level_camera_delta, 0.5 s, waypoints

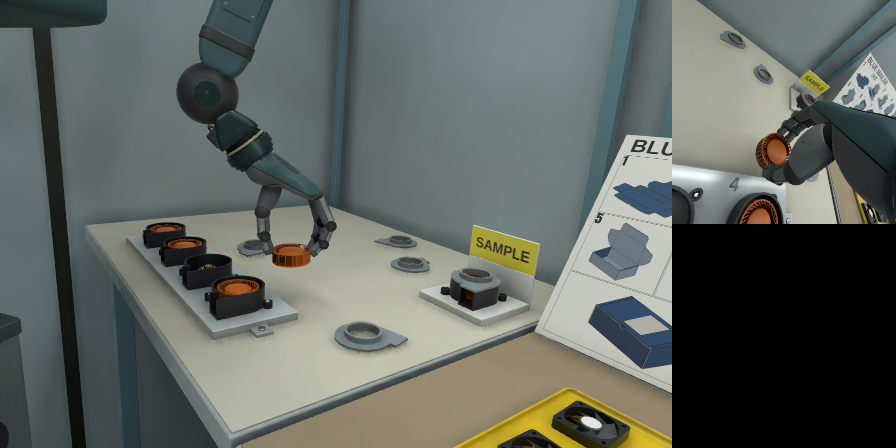R -53 203 667, 1 100 0, 98 0 21, 49, tips 15 14 124, 24 78 125, 6 78 125. Base. Camera 286, 1 24 97, 100 -5 0

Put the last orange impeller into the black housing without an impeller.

R394504530500477500485t501510499i499494499m500496499 B500500500
